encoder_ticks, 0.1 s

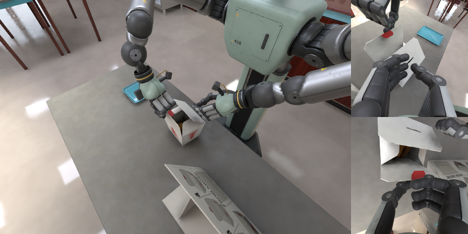R joints 117 21 -114 86 -54 38 68, 585 -9 1020, -5 40 -91, -12 91 41, 0, tips 0 0 145, 23 11 108, 0 11 108, -23 11 108. L joints -35 135 21 141 5 -7 -162, 457 55 1022, 38 -73 -57, -85 -52 8, 4, tips 0 12 145, 23 -10 146, 0 -10 147, -23 -11 147. Torso joints 678. Base. Camera 789 358 1531, -36 -50 -79, -78 62 -4
3382,2290,750,3023,1438,2480,2816,0,0,0,145,23,11,108,0,11,108,-23,11,108,1650,3584,2283,3650,2107,1968,209,4,0,12,145,23,-10,146,0,-10,147,-23,-11,147,678,0,0,2048

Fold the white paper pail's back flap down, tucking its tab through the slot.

3382,2290,750,3023,1438,2480,2816,0,0,0,145,23,12,108,0,11,108,-23,11,108,1645,3583,2281,3649,2109,1967,204,4,0,12,145,23,-10,146,0,-10,146,-23,-11,147,678,0,0,2048
